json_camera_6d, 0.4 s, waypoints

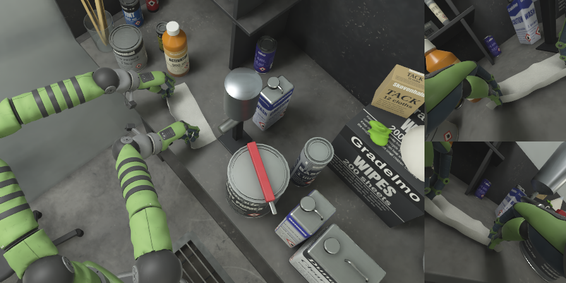R -76 -10 1245, 40 19 90, 77 -60 -22, 2, tips 14 29 147, 23 44 145, 6 47 144. L -162 -161 1307, 22 27 94, -84 54 4, 1, tips 15 -33 146, 23 -49 144, 6 -50 145. Camera 1182, 0 -39 -92
{"right": {"position": [-0.076, -0.010, 1.245], "rotation": [-0.500, -0.775, 0.386, 0.766, -0.603, -0.220], "gripper": 0.002, "thumb": [0.014, 0.029, 0.147], "index": [0.023, 0.044, 0.145], "middle": [0.006, 0.047, 0.144]}, "left": {"position": [-0.162, -0.161, 1.307], "rotation": [0.491, 0.797, -0.352, -0.842, 0.538, 0.044], "gripper": 0.001, "thumb": [0.015, -0.033, 0.146], "index": [0.023, -0.049, 0.144], "middle": [0.006, -0.050, 0.145]}}

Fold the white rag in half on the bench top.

{"right": {"position": [-0.101, 0.001, 1.240], "rotation": [-0.448, -0.805, 0.389, 0.660, -0.592, -0.464], "gripper": 0.000, "thumb": [0.016, 0.046, 0.145], "index": [0.020, 0.033, 0.140], "middle": [0.005, 0.042, 0.142]}, "left": {"position": [-0.179, -0.157, 1.305], "rotation": [0.404, 0.838, -0.367, -0.776, 0.526, 0.348], "gripper": 0.000, "thumb": [0.016, -0.050, 0.144], "index": [0.021, -0.039, 0.140], "middle": [0.006, -0.044, 0.141]}}
